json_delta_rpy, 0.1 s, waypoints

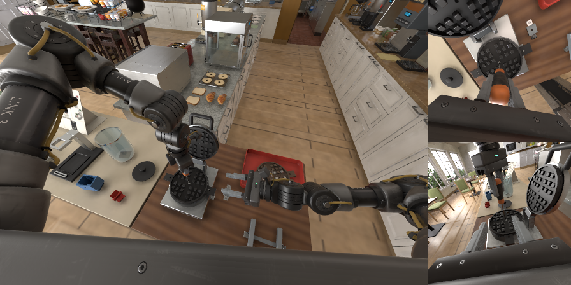R 344 -33 1098, 25 93 -28, 97 -25 0, 54. L 398 139 1101, 1 2 -100, -81 -58 -2, 29. Base. Camera 126 4 1611, 62 4 -78, 6 -100 0

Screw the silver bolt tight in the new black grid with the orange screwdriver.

{"right": {"position": {"x": 0.0, "y": -0.1, "z": 0.5}, "rotation": {"roll": -0.4, "pitch": 0.3, "yaw": -0.1}}, "left": {"position": {"x": 2.3, "y": 0.2, "z": -0.2}, "rotation": {"roll": 0.0, "pitch": 0.1, "yaw": 32.0}, "grip": 0.00}, "base": {"forward": 0.1, "left": 0.0, "turn_left": 0.1}}
